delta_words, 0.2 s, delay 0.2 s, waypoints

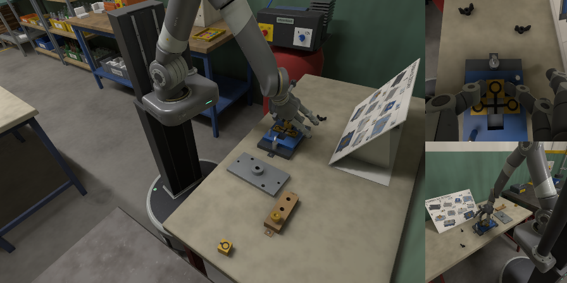R 249 649 825, 35 86 37, 75 -2 -66, 26, tips 0 -27 175, 30 95 176, 0 22 177, -30 95 176. Base. Camera 725, -7 66 75, 99 10 0

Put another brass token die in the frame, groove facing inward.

R down 4 tipright 1 close 14t500518493i500500500m500473489r500500500 B500500500
